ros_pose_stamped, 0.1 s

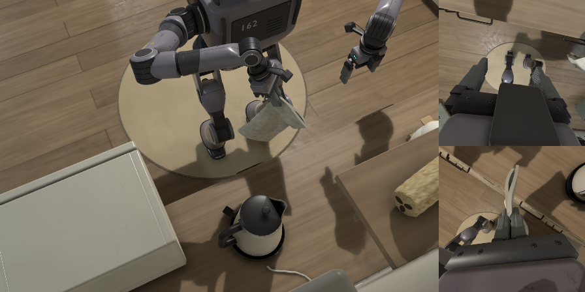R 447 -103 1086, 34 31 -89, 67 -74 0, 7. L 458 184 1071, 0 0 -100, 0 -100 0, 94. Camera 979 -523 2121, -41 17 -90, 42 91 -2
right_pose: {position: {x: 0.4471, y: -0.1033, z: 1.0861}, orientation: {x: -0.906, y: -0.349, z: -0.222, w: 0.088}}
right_gripper: {position: 0.0072}
left_pose: {position: {x: 0.4579, y: 0.1844, z: 1.0707}, orientation: {x: 1.000, y: 0.000, z: 0.000, w: 0.000}}
left_gripper: {position: 0.0940}

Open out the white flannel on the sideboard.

right_pose: {position: {x: 0.4491, y: -0.0951, z: 1.0683}, orientation: {x: -0.845, y: -0.476, z: -0.211, w: 0.125}}
right_gripper: {position: 0.0045}
left_pose: {position: {x: 0.4579, y: 0.1844, z: 1.0706}, orientation: {x: 1.000, y: 0.000, z: 0.000, w: 0.000}}
